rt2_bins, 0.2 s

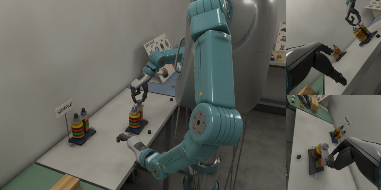R 347 -74 141, 0 1 -100, 75 66 0, 12, tips 15 27 124, 15 64 125, 7 45 63. L 274 250 82, 55 -33 -77, -66 40 -64, 96, tips 15 12 123, 21 -106 124, 4 -106 125. Base. Camera -36 970 710, 30 -85 -44, -94 -33 0

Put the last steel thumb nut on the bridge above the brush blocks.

0 128 128 126 128 128 128 255 128 128 128 128 128 128 128 128 128 128 128 128 128 128 128 0 128 128 128 128 128 128 128 128 128 128 128 128
